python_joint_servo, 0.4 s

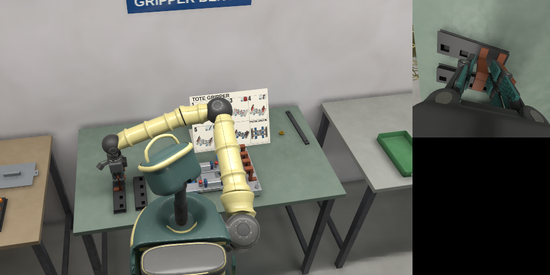R joints 114 0 78 105 110 74 4, 509 275 96, 1 -1 -100, 100 10 1, 32. Torso joints 540. Base. Camera -804 13 1568, 73 -8 -68, -9 -100 2
arm.servo_j([1.983, 0.003, 1.369, 1.832, 1.927, 1.294, 0.067])
arm.gripper.move(0.032)
torso.move(0.540)
base.move(0.000, 0.000, 0.000)

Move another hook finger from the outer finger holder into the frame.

arm.gripper.move(0.010)
